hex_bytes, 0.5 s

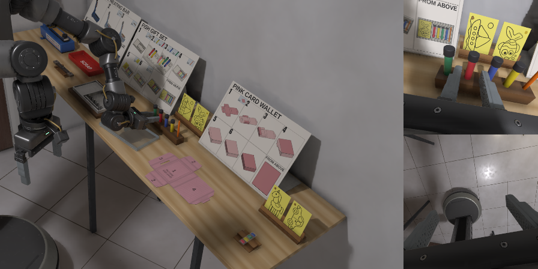R -304 795 877, 0 100 0, -39 0 -92, 110. L -72 1158 1643, 74 26 62, 64 0 -77, 30. Base. Camera 1226, 7 60 80, 99 -11 0

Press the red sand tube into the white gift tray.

800800800800800800000802802922800800800BA1800800800
